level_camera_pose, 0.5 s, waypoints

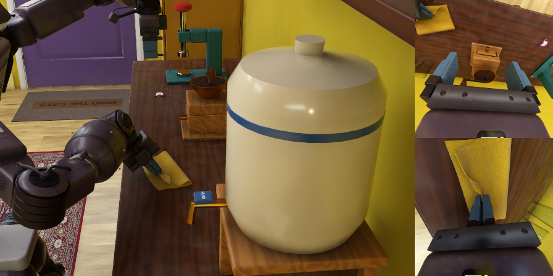R -140 699 1223, 51 82 24, 75 -57 35, 3. L -161 438 1457, 0 100 0, -10 0 100, 94. Camera 1617, 0 45 90, 100 0 0
R465675556551582524575443535003 L460610614500600500490500600094

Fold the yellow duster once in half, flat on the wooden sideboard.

R460675554551583524575444535004
